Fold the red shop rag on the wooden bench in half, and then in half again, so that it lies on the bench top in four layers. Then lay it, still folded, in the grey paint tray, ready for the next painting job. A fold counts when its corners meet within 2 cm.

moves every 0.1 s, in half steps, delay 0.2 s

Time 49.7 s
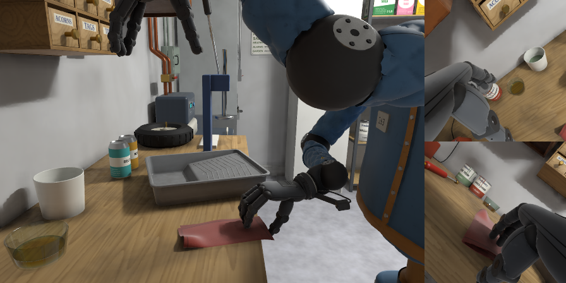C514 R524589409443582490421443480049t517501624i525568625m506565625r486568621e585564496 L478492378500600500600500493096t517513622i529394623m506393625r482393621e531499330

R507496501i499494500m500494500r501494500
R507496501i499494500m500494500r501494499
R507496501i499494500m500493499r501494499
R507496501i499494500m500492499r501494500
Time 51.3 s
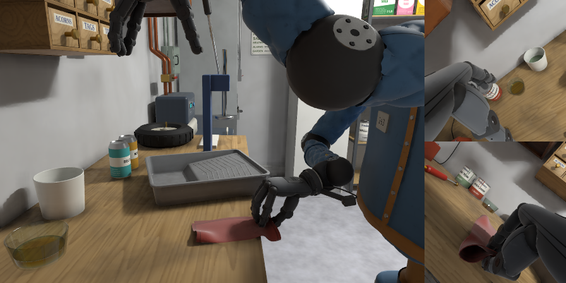C514 R527586409443582490421442480007t518522623i523544622m506547624r487547621e585564497 L478492378500600500600500493096t517513622i529394623m506393625r482393621e531499330

hold
R499494501503500491500
R494482500505500477500
R487468496506502470500
R483460495506502470500
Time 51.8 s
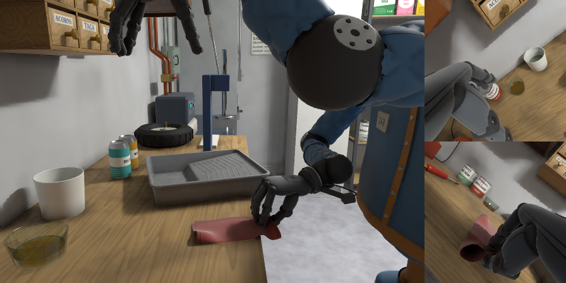C514 R526585409450586492417449479003t518525623i523543622m506546623r487547621e583563497 L478492378500600500600500493096t517513622i529394623m506393625r482393621e531499330

R477456495508500472500t500505499
R469456495509500470500
R464460494508502469500e440466468
R463466492506502470500
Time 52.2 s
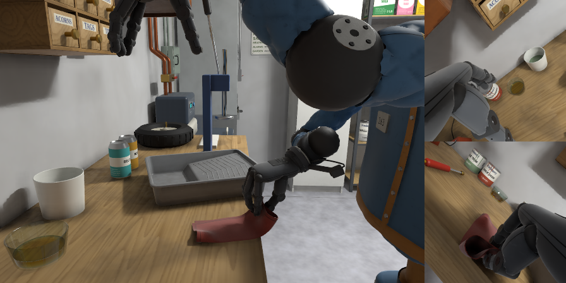C514 R521577409471596498407471477002t518526623i523543622m506545623r487547621e572559491 L478492378500600500600500493096t517513622i529394623m506393625r482393621e531499330

R460474493506500470500
R462482494506500470500
R474488495505500480500
R491492497
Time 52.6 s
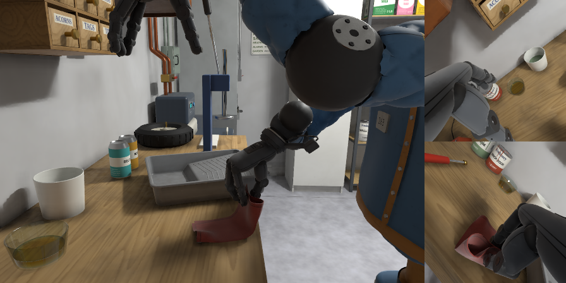C514 R513572407494600503403495477002t518526623i523543622m506545623r487547621e562552483 L478492378500600500600500493096t517513622i529394623m506393625r482393621e531499330

hold
hold
hold
R501500501
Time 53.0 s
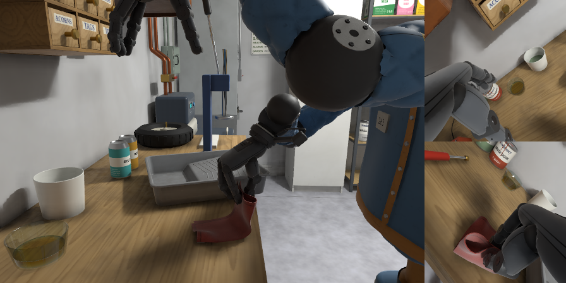C514 R512571407497600504403498477002t518526623i523543622m506545623r487547621e560551481 L478492378500600500600500493096t517513622i529394623m506393625r482393621e531499330

hold
hold
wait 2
R477496498502504486500
R455498496505506474500
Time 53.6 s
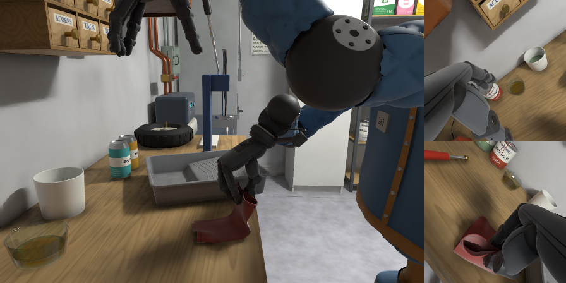C514 R512571407497600504403498477002t518526623i523543622m506545623r487547621e560551482 L478492378500600500600500493096t517513622i529394623m506393625r482393621e531499330

R449502493506506470500
R453508494506504470500
R460514495505504472500
R463522498505504472500
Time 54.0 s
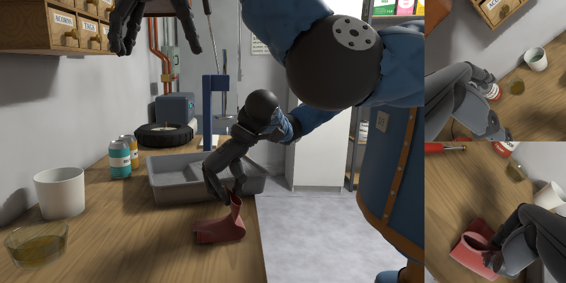C514 R503572406516598507403517481002t518526623i523543622m506545623r487547621e554544472 L478492378500600500600500493096t517513622i529394623m506393625r482393621e531499330

R469530498506502470500
R474534498505502472500e476458455
R480534498505502472500e476450455
R486528500505502474500e480452451
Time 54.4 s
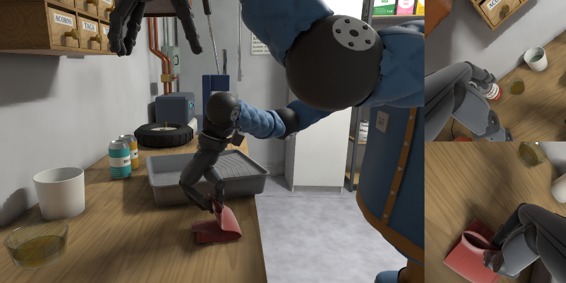C514 R496578405539591511410540484002t518526623i523543622m506545623r487547621e549537462 L478492378500600500600500493096t517513622i529394623m506393625r482393621e531499330

R494516500504502484500e492470465
hold
hold
hold
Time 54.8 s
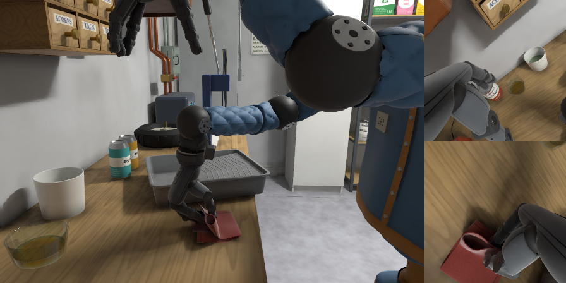C514 R493583405553584513417555487002t517526623i523543622m506545623r487547621e546530455 L478492378500600500600500493096t517513622i529394623m506393625r482393621e531499330

hold
R503498503
hold
R503498503
hold
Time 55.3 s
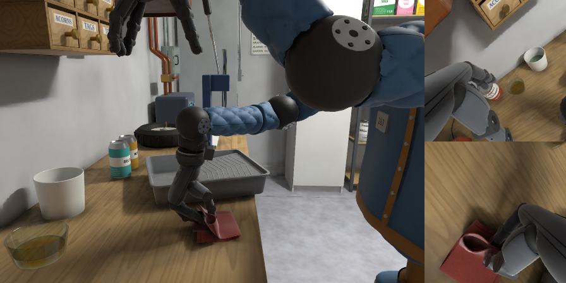C514 R493584405553584513417554487002t517526623i523543622m506545623r487547621e546530455 L478492378500600500600500493096t517513622i529394623m506393625r482393621e531499330

hold
R501490501t500503499i500501500m500503501r500504501
R499484501t500494501i502520505m500519504r498517502e493484499
R494480500500502503500t500484501i503533504m500535503r497537502e492478500
R492478500499504504500t499481501i504539502m500537501r497537500e494480503
R491472497497502511500i502524499r498523498e493482513
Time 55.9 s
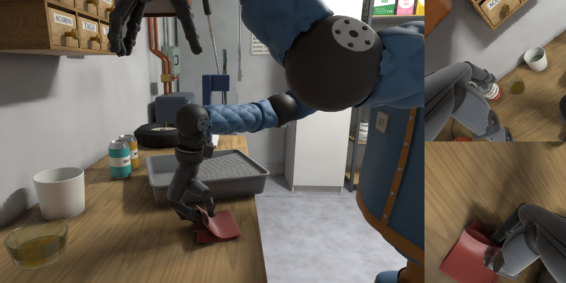C514 R492581405552584513417554487023t517521623i525559626m506562626r486564624e545528456 L478492378500600500600500493096t517513622i529394623m506393625r482393621e531499330

R491468497498500517500t500493500i501515498m500512498r499508497e492484523
R493462499495498523500e494490536
R497458500494490527500
R504464507489466526500
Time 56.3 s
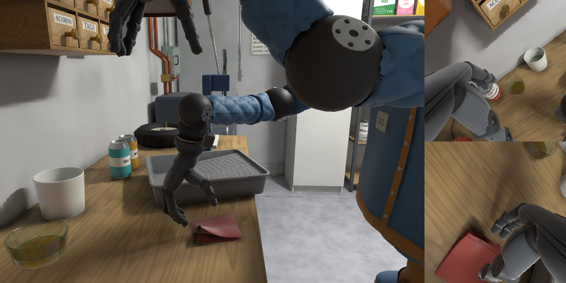C514 R489574404539591511410540485064t517507624i527586625m506587624r484587621e544525462 L478492378500600500600500493096t517513622i529394623m506393625r482393621e531499330

R513478515486440520500
R516484518485428516500
R517484517485426516500
R517486517486426515500
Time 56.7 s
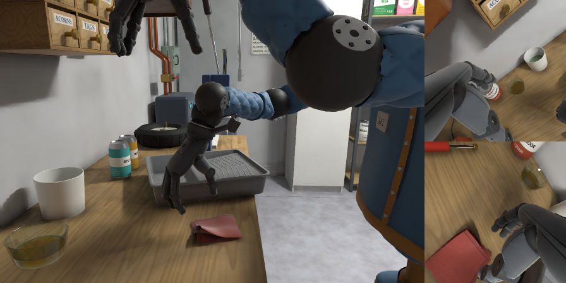C514 R490569407518597514421523443064t517506624i527587625m506587624r484587621e545528476 L478492378500600500600500493096t517513622i529394623m506393625r482393621e531499330

R519490518488426510500
R516494518490426507500
R515498517493424504500
R515502517494424500500
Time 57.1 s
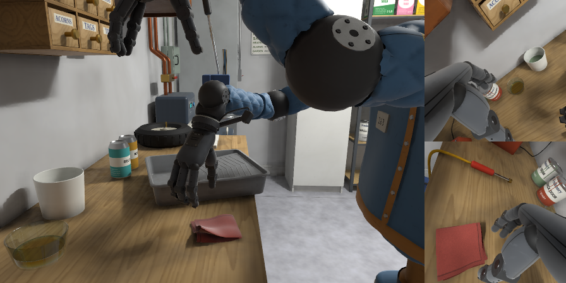C514 R493568410504599512457512410064t517506624i527587625m506587624r484587621e548530485 L478492378500600500600500493096t517513622i529394623m506393625r482393621e531499330

R513504515496424499500
R512504514497430500500
R512502511497438500500
R509502508499452499500
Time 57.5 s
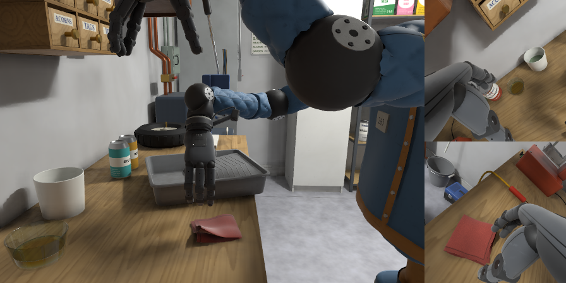C514 R495569414498600508518508402064t517506624i527587625m506587624r484587621e547528482 L478492378500600500600500493096t517513622i529394623m506393625r482393621e531499330

R507502504499466499500
R506500503500482500500
R503498503501494501500
hold
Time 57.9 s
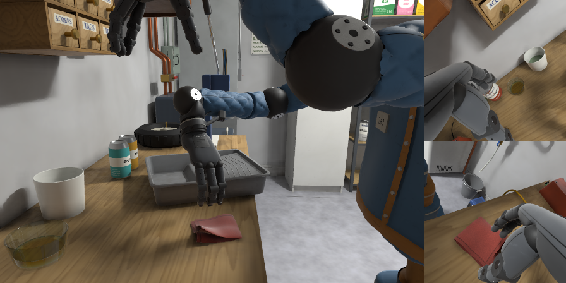C514 R496570415497600506539507408064t517506624i527587625m506587624r484587621e545527478 L478492378500600500600500493096t517513622i529394623m506393625r482393621e531499330

hold
hold
hold
R503496500
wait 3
R503524494501500499500t500506500i500495500m500495500r500495500
R501552490501500496500
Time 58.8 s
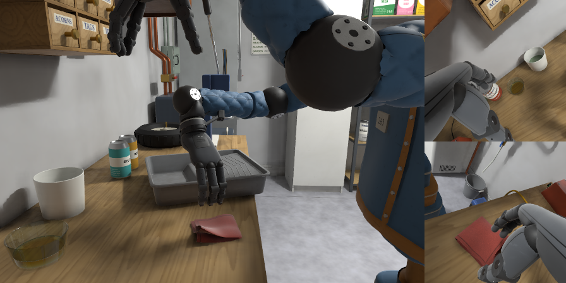C514 R496570415497600507539508408064t517506624i527587625m506587624r484587621e545526477 L478492378500600500600500493096t517513622i529394623m506393625r482393621e531499330

R503564491i500495500m500495500r500495500
R503560497t500504500i500495500m500495500r500496500e504516484
R504542501t500503500i500498500m500499500e501508490
R503520503t500501500i500498500m500498500
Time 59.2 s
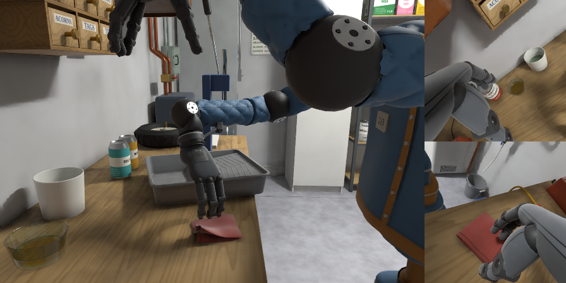C514 R496581413499600507539507408054t517512624i527582625m506582624r484582621e546530473 L478492378500600500600500493096t517513622i529394623m506393625r482393621e531499330

R509506503500510503500t500502500i500498500r500496500
R516506504501524501500t500507499i500496499m500498500r501494500
R521506507501538499500t500502500i500499500m500500501r500497500
R526504508501546499500t500499500i500502500r500502500
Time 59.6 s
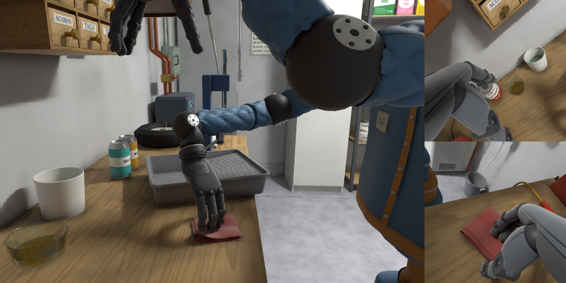C514 R497585413498600507531507405046t517515623i526577624m506579624r485577621e548533477 L478492378500600500600500493096t517513622i529394623m506393625r482393621e531499330

R528504508500548500500i500504501
R531504505501550499500
R530506503501550499500i500504500
R528506502501550499500i500503500m500500501r500501500
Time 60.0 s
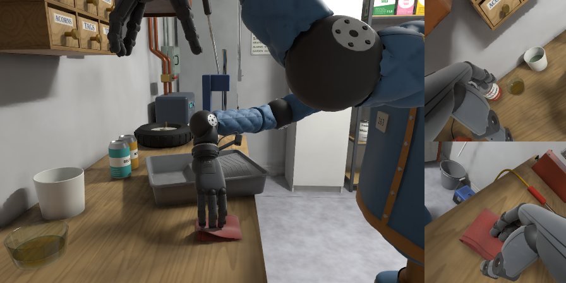C514 R501585414500600506501506400047t517515623i526578625m506579624r485578621e553538489 L478492378500600500600500493096t517513622i529394623m506393625r482393621e531499330

R530506501501550499500
R528506499501550499500
R530506498501550499500m500499501
R528506496503550497500
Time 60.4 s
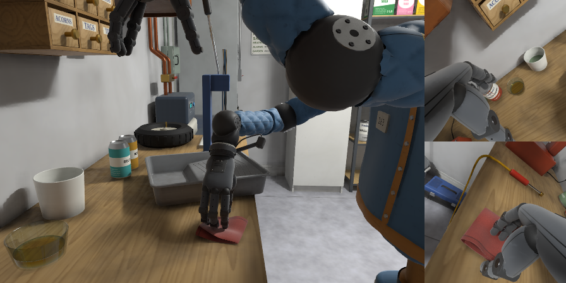C514 R507585413502600505464506407048t517515623i526579625m506580624r485579621e559542495 L478492378500600500600500493096t517513622i529394623m506393625r482393621e531499330

R528506496503548497500m500498501
R528506494500548497500
R528506494500550497500
R525506494503550497500m500498501
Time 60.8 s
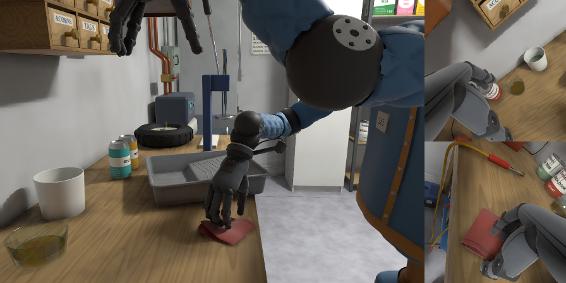C514 R512585412504600504432505426049t517515623i527580625m506580625r485579621e563547496 L478492378500600500600500493096t517513622i529394623m506393625r482393621e531499330

R524506492503550497500
R524506492500550497500i500500501m500497501
R522506491500550497500e506522464
R524508492501548499500m500497500e505520463
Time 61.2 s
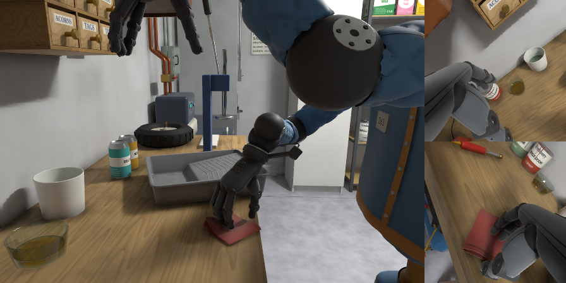C514 R516585410505600500408505461049t517515623i527580625m506580625r485579621e566553490 L478492378500600500600500493096t517513622i529394623m506393625r482393621e531499330

R534512493503530508500
R542514496503510520500i500499499
R544516500501502528500
R540518502497500533500
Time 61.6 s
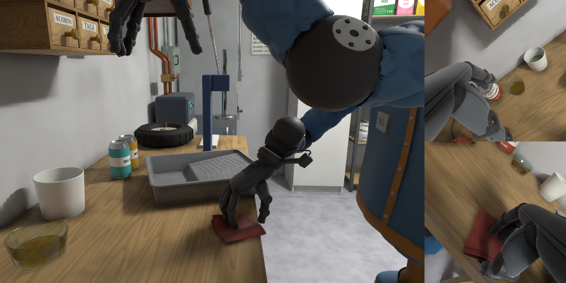C514 R522586408496600501402496482048t517515623i527580625m506579625r485579621e569558486 L478492378500600500600500493096t517513622i529394623m506393625r482393621e531499330

R535518500495500534500
R531520499494500536500
R527520498492498534500e539516523
R523518499492498531500e533510520
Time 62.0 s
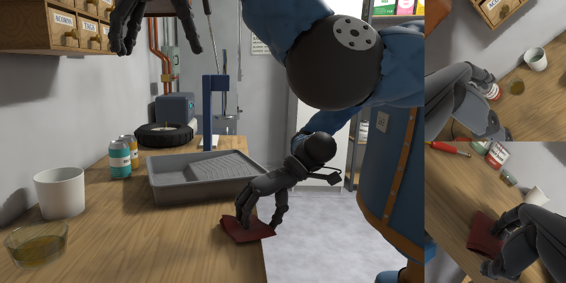C514 R527588408472596498405472483049t517515623i526579625m506581625r485579621e578563491 L478492378500600500600500493096t517513622i529394623m506393625r482393621e531499330

R518512501495500520500m500495499
R513508501499500510500m500494499
R508508500499500510500
R507510501497500511500m500494499
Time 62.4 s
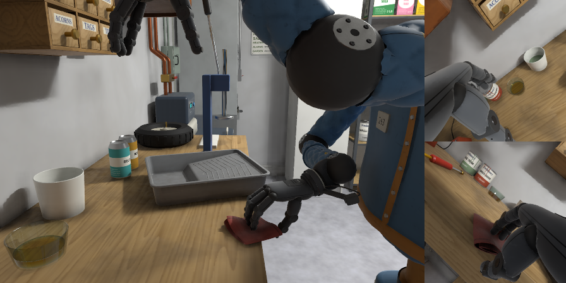C514 R530590408453588494413453484049t517515623i527580625m506581625r485579621e583565493 L478492378500600500600500493096t517513622i529394623m506393625r482393621e531499330

R507508501497500509500m500494499
R504504501499500501500i500498500m500493499
hold
Rm500493499
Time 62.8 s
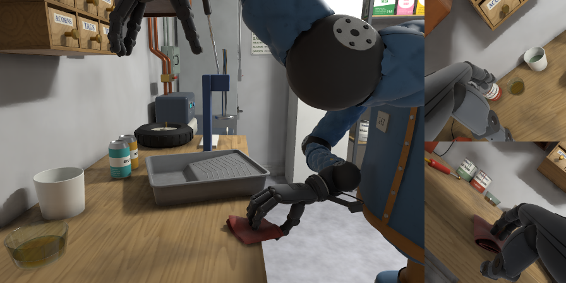C514 R530590407446584493418446484049t517515623i527580625m506581625r485579621e585565494 L478492378500600500600500493096t517513622i529394623m506393625r482393621e531499330

Rt500503500i500497500m500497499r500497500
Rt500505500i500495500m500499500r500495500
R501500501
Rt500504500m500499500r500495500
R500498500t500504500i500500499r500495500
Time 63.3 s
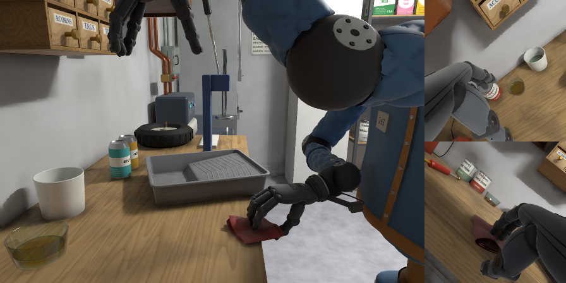C514 R530590407447584492417446484046t517517624i526579625m506580625r485576621e585565494 L478492378500600500600500493096t517513622i529394623m506393625r482393621e531499330

R500498500i500501500r500495500
R500496500t500503500i500501500r500495500
R500494500t500503500m500501500r500494500
R500494500t500503500r501494500
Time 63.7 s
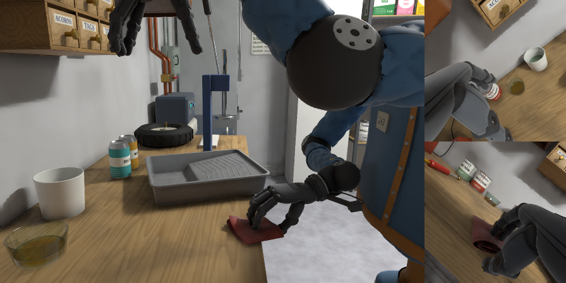C514 R529590407447584493417446484041t517522624i526579624m506579624r485572621e585565494 L478492378500600500600500493096t517513622i529394623m506393625r482393621e531499330

R499494499t500503500r501494500
Rt500503500r501494499
R501494499t500503500r501493499
R501494499t500503500r501493499
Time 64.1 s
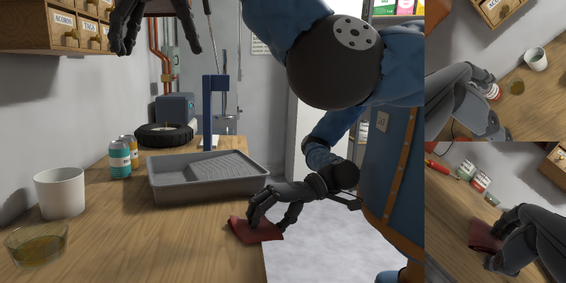C514 R529589407447585493417447484038t517525624i526579625m506580624r486567622e584565493 L478492378500600500600500493096t517513622i529394623m506393625r482393621e531499330

R499494499t500503500
R499494499t499503500r500495500
R500494500t499503500r500495500
R501492499t500503500r500495500
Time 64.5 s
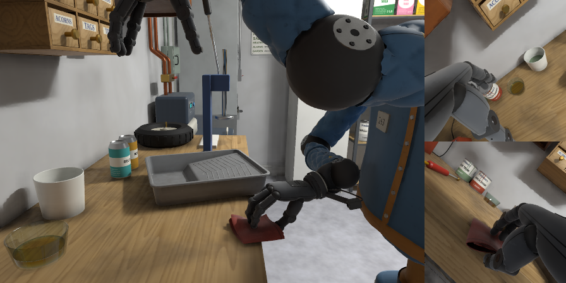C514 R529588407447585493417447484035t517528624i526579625m506580624r486561621e584565493 L478492378500600500600500493096t517513622i529394623m506393625r482393621e531499330

R501492499t500503500r501494500
R499494499t500504500r501494500
Rr501494499
Rt500504500r501493499
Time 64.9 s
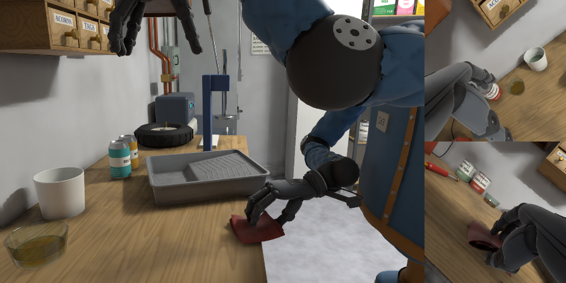C514 R528587407447585493417447484032t517531624i526579625m506580624r487555622e583565493 L478492378500600500600500493096t517513622i529394623m506393625r482393621e531499330

R503498500t500504500
Rt500504500
Rt500505500r500498499
Rt500505500
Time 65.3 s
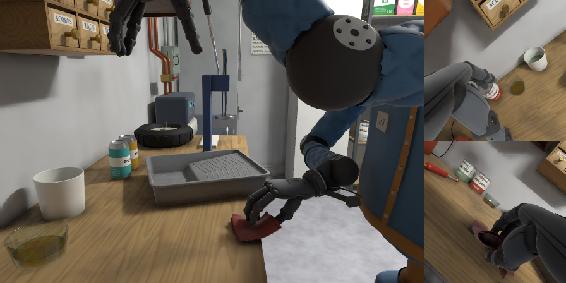C514 R528587407447585493417447484028t517535624i526579625m506580624r487551622e583565493 L478492378500600500600500493096t517513622i529394623m506393625r482393621e531499330

Rt500505499
Rt500506499
hold
Rt500504500
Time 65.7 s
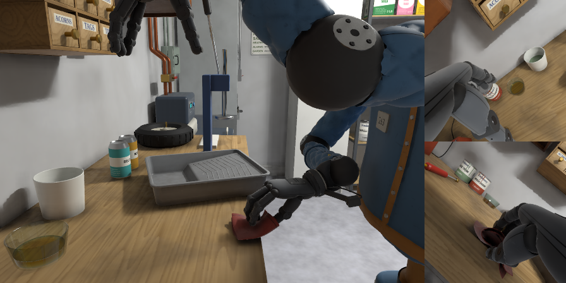C514 R528587407447585493417447484023t517540624i526579625m506580624r487552622e583565493 L478492378500600500600500493096t517513622i529394623m506393625r482393621e531499330

Rt500504500
Rt500505500
Rt500505498i500497500m500498500r498519500
Rt501512495i499492499m500495499r498521499
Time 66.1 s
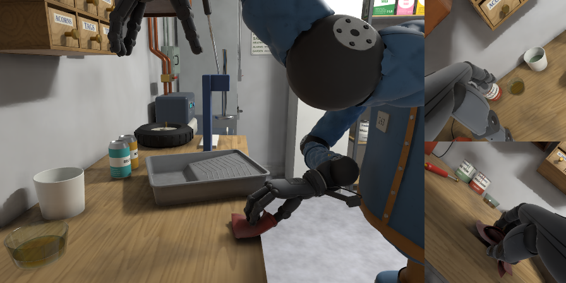C514 R528587407447585493417447484020t517543624i526579625m506580624r487552622e583565493 L478492378500600500600500493096t517513622i529394623m506393625r482393621e531499330

Rt502517492i499488498m500493499
Rr499507499
Rr500501500
Rr500498500
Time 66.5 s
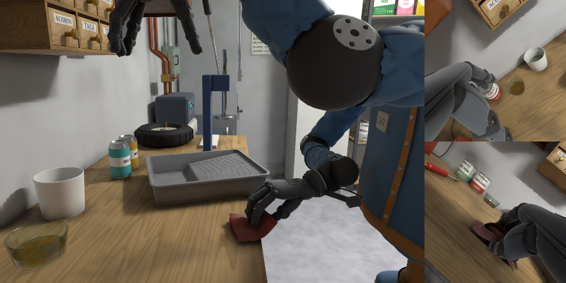C514 R528587407447585493417447484004t517554620i526572624m506575624r485572621e583565493 L478492378500600500600500493096t517513622i529394623m506393625r482393621e531499330

hold
Rr500497499
Rr500499500
hold
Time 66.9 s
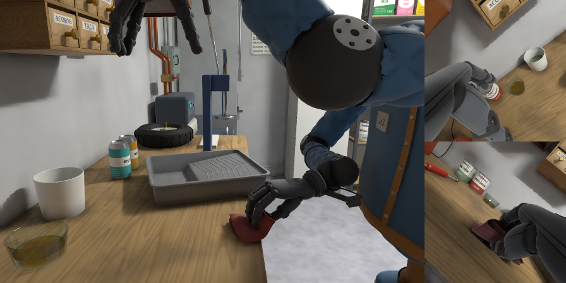C514 R528587407447585493417447484003t517554620i526572624m506575624r485571621e583565493 L478492378500600500600500493096t517513622i529394623m506393625r482393621e531499330

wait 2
R503488500
R503478500e486494500
R496462499
R487448499m500497499
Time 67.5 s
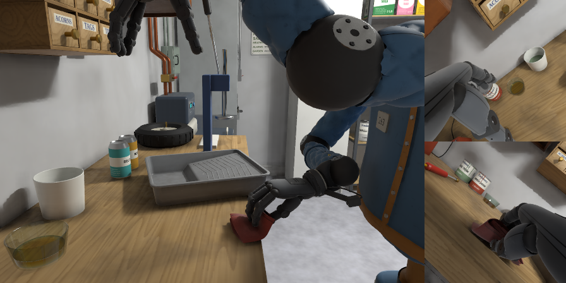C514 R528586407447585493417447484003t517554620i526572624m506575624r485571621e582564493 L478492378500600500600500493096t517513622i529394623m506393625r482393621e531499330

R476434499500500503500
R465428502e462476497
R456432503e456470497
R456442503500500497500e460472495
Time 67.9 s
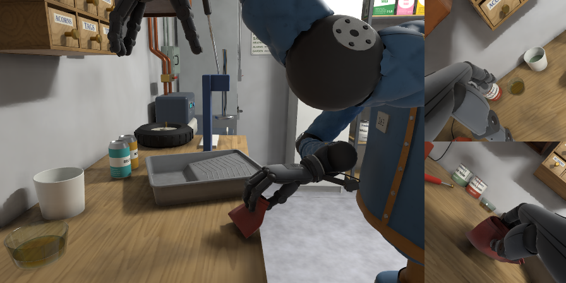C514 R524574406446584492417446484003t517554620i526572624m506575624r485570621e576561491 L478492378500600500600500493096t517513622i529394623m506393625r482393621e531499330

R473466502
hold
hold
hold
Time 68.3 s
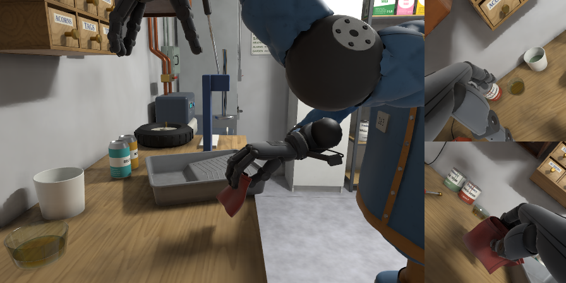C514 R516565407448585493417447484003t517554620i526572624m506575624r485570621e571557491 L478492378500600500600500493096t517513622i529394623m506393625r482393621e531499330

hold
hold
hold
R485484516
R467470532500502500500
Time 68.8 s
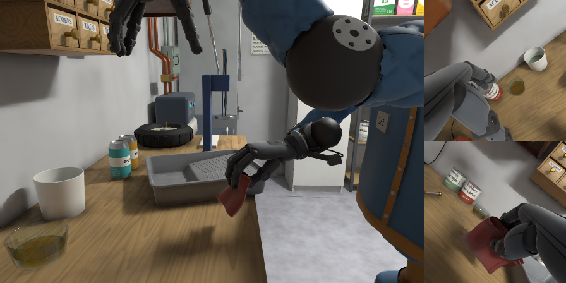C514 R516564407448585492417447484003t517554620i526572624m506575624r485570621e571557491 L478492378500600500600500493096t517513622i529394623m506393625r482393621e531499330

R453460549
R447456565501502499500e486456553
R448458581500504497500e495452567
R456466593499504499500e510456573
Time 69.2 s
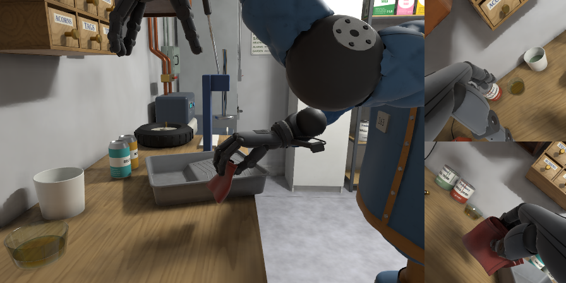C514 R506557417448585494416448485003t517554620i526572624m506575624r485570621e568551499 L478492378500600500600500493096t517513622i529394623m506393625r482393621e531499330

R463480600500504500500e528460579
R467490604501504501500e537462577
R470496604500504500500e544462572
R471502600500504500500e545464562
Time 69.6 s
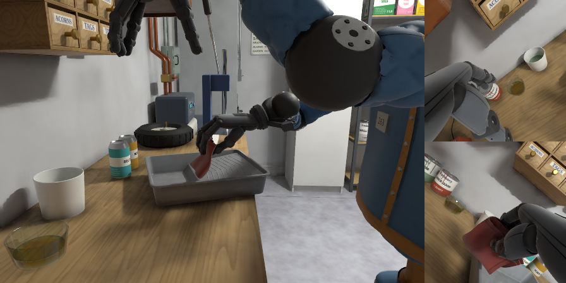C514 R496553442449586495415448488003t517554620i526572624m506575624r485570621e573541516 L478492378500600500600500493096t517513622i529394623m506393625r482393621e531499330

R474506591e542468551
R477512580e538474541
R482514563499502501500e528482529
R488512544e519490518
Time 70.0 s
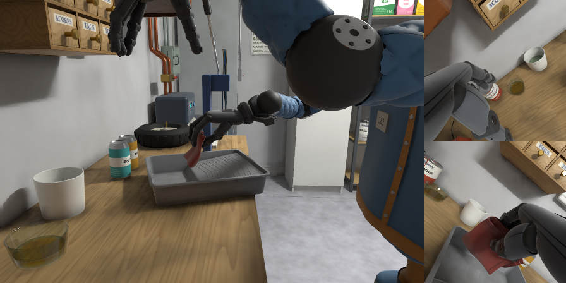C514 R491555460449586496415448489003t517554620i526572624m506575624r485570621e583534528 L478492378500600500600500493096t517513622i529394623m506393625r482393621e531499330

R496508521
R500500506
hold
hold
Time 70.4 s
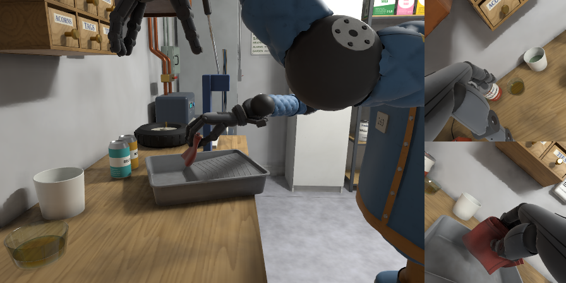C514 R489557466448585496415448490003t517554620i526572624m506575624r485570621e586533531 L478492378500600500600500493096t517513622i529394623m506393625r482393621e531499330

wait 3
R501496496
hold
R503498497
hold
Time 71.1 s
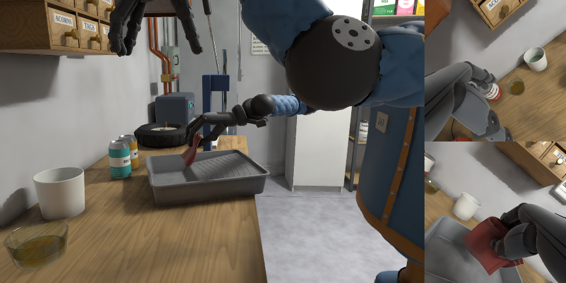C514 R489557466448585496415448490003t517554620i526572624m506575624r485570621e586533530 L478492378500600500600500493096t517513622i529394623m506393625r482393621e531499330

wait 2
R507514501
R513530504
R526534505
R535530503
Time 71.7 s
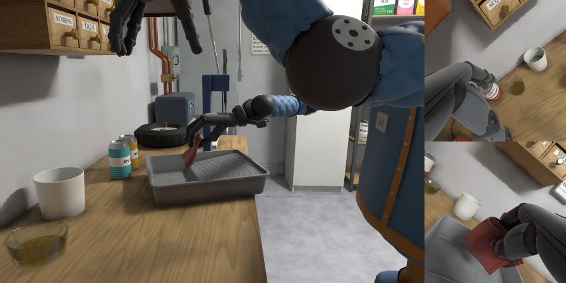C514 R490559466448585496415448490003t517554620i526572624m506575624r485570621e588534530 L478492378500600500600500493096t517513622i529394623m506393625r482393621e531499330

R540526502
R541522503
R541518503501500499500
R542518502
